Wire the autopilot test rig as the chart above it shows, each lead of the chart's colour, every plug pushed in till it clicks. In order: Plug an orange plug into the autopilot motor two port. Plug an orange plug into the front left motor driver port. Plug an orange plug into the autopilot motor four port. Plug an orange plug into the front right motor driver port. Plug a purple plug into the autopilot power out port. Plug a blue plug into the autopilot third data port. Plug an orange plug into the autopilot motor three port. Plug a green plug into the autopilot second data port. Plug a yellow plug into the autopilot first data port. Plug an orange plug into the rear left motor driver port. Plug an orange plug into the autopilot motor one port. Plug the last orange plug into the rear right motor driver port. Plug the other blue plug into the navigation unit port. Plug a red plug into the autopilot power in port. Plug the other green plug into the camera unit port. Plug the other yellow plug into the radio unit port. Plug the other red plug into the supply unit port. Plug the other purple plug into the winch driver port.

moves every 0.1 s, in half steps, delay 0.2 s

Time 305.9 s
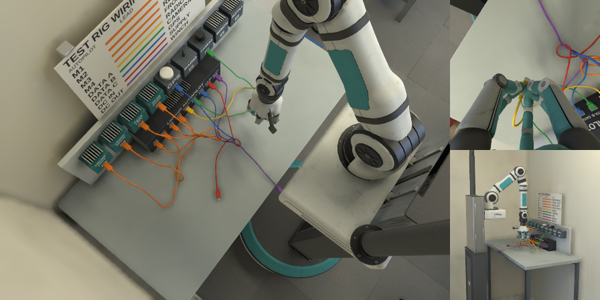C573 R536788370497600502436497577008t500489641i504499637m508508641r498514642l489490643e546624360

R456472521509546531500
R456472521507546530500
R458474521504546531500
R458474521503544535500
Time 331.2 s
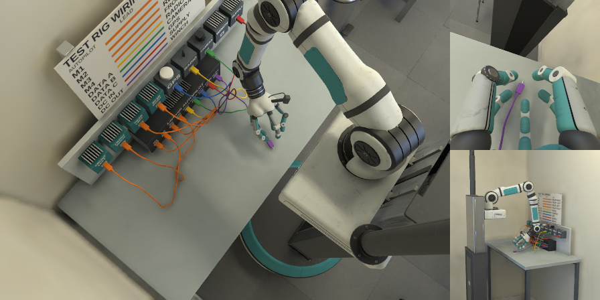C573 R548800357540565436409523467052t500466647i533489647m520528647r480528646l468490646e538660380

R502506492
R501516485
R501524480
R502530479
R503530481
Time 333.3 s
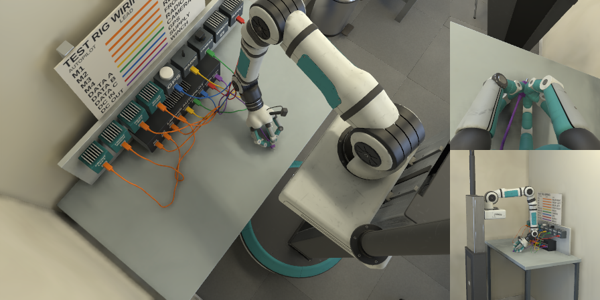C573 R548813352540566436409524467007t500489640i507498638m506508639r496514641l488489642e534671380

R503482499t500509494i487504490m490487488r508480485l519515484
R504474502504502500500t500508494i488504491m491487489r507480486l518514485
R506470505507506499500t500509494i487504490r508480485l519515484
R512470508513512497500t500510493i486505489m490486488r508479484l520515483
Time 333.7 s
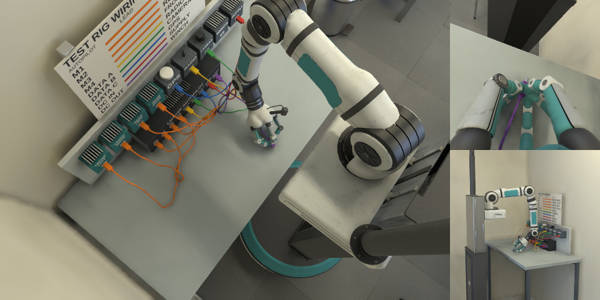C573 R548810352540566436409524467007t500490640i507498638m506508639r497514641l488489642e534667379

R515472510518516496500
R513482506513512497500m490486487
hold
hold
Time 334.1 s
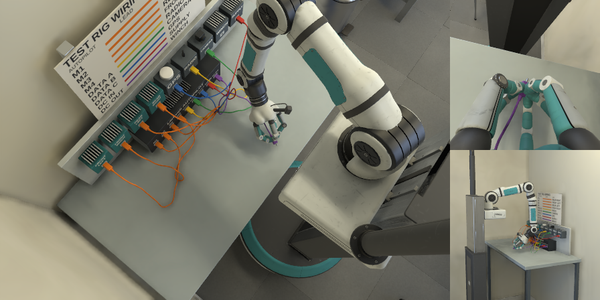C573 R550804354536572440407529479007t500490640i506498638m506508639r497514641l488489642e538659380

hold
R512486508513514496500
R522476518524528492500
R529472522530536490500
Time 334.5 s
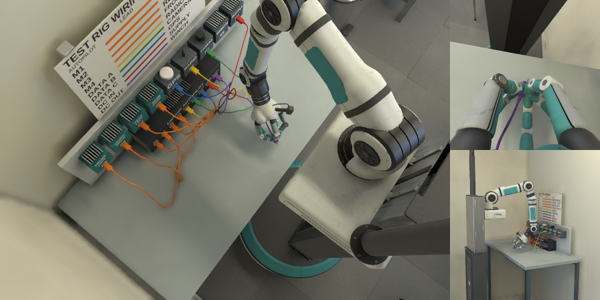C573 R550804354535572441406530481007t500490640i506498638m506508639r497514641l488489642e539656380

R529472523529542488500
R525472526526544484500
R521474529522546482500
R518476531517546479500
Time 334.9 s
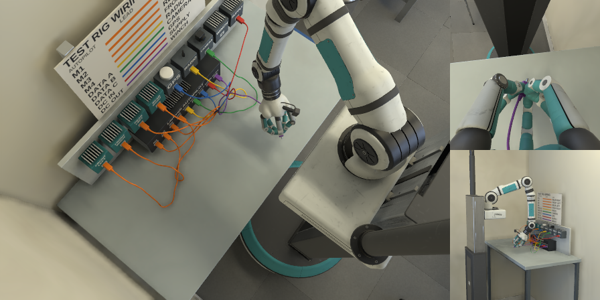C573 R555798360525582448409538516007t500490640i506498638m506508639r497514641l488489642e548645381

R516476535510546476500
R512474539503546472500t500512493i484505488m488484487r510477483l522516482
R506472546500544469500
R502468550497542465500
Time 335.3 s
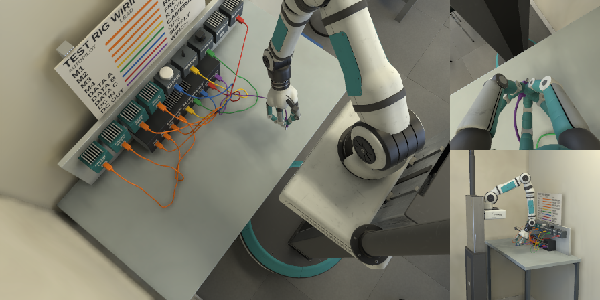C573 R559793367521583449429549551007t500490640i506498638m506508639r497514641l488489642e556641382

R497464555496540464500t500513492i483506487m488483486r510476482l523516481
R493458559498540463500m488483485
R488450563503538463500m487483485
R478442567512536463500t500514491i482506486r510475481l524516480
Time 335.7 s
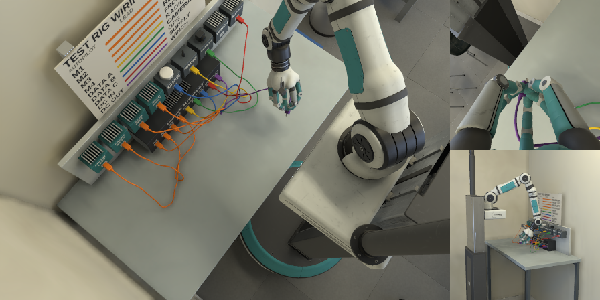C573 R558786379525576440463564567007t500490641i506498639m506508640r497514642l488489642e559642385

R468440569522534466500m487482484
R458442562534530477500r511475481
R450448551542526488500
R447454543548524497500i481506485r511475480
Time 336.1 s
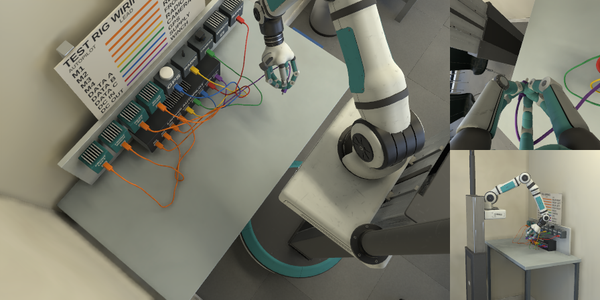C573 R552773394529577442500560580007t500490641i506498639m506508640r497514642l489489643e558637381

R445460537551522505500t500515490
R447462534550518512500l525517479
R449466530549518518500
R450468529549518522500m486481483r511474480
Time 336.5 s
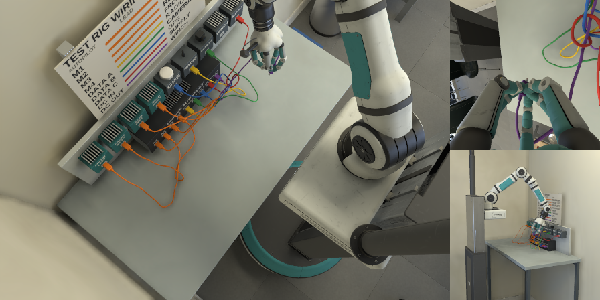C573 R540764404521593469516528595007t500490641i506498639m506508640r498514643l489490643e559623369

R451468527547518526500
R453468526546518530500
R456470525542516532500r511474479
R460472527540516536500
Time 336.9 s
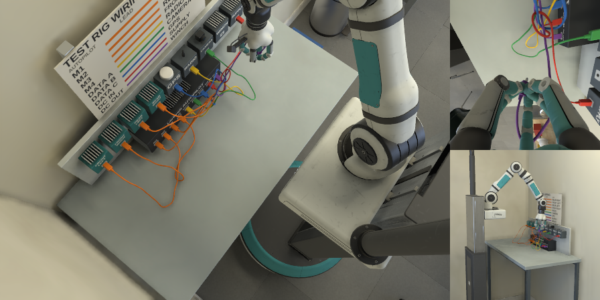C573 R528758411503600502527497596006t500490642i506498640m506508641r498514643l489490643e562613357

R464474527537518539500
R470480528532520543500t500516489
R478490529529520546500
R487502531523522547500i480507484
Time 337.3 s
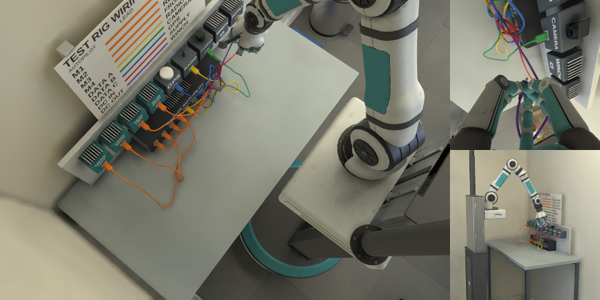C573 R518752418480593531543480588006t500490642i506498640m506507641r498514643l489489643e564610352

R493516528515522550500l526517478
R504530529506522550500
R510542525499522551500m486481482
R512550520494520548500
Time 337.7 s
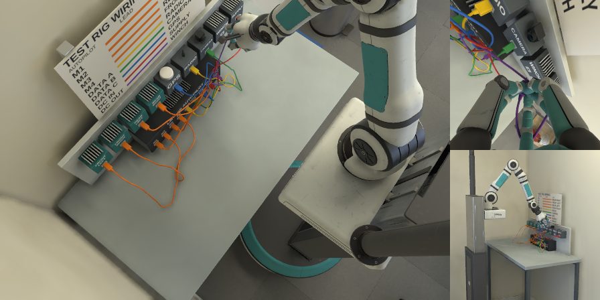C573 R514754424457577548562487577006t500490642i506498640m506507641r498514643l489489643e563615361

R512554515490518542500
R505554516489514535500
R498548517488512528500
R491530518492508516500
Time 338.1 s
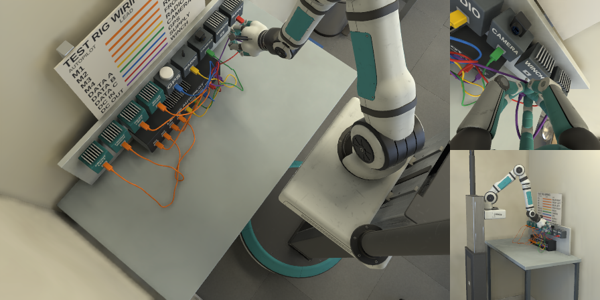C573 R514765428441563551573514567006t500490642i506498640m506507641r498514643l489489643e562629376

R487514516496504507500
R491506509500502504500
hold
hold
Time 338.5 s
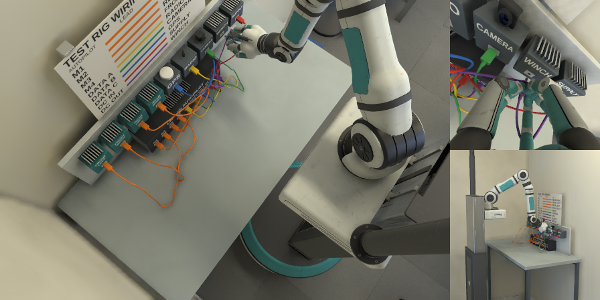C573 R512771431437559551574525562006t500490642i506498640m506508641r498514643l489489643e560635380

hold
R516496490497498496500
R528492480496494494500
R534488472496492494500
